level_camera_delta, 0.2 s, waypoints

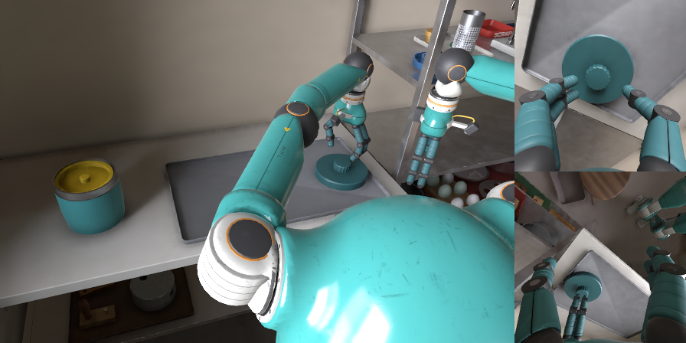R 397 548 773, 0 100 0, -47 0 -88, 126, tips 0 -75 146, 12 74 147, -12 74 147. L 252 622 939, 0 100 0, -72 0 69, 64, tips 0 41 146, 12 -40 147, -12 -40 147. Base. Camera 1534, 1 60 80, 100 -2 0

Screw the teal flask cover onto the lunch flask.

R500500500 L501506500501498500501i500500500m500500500 B500500500
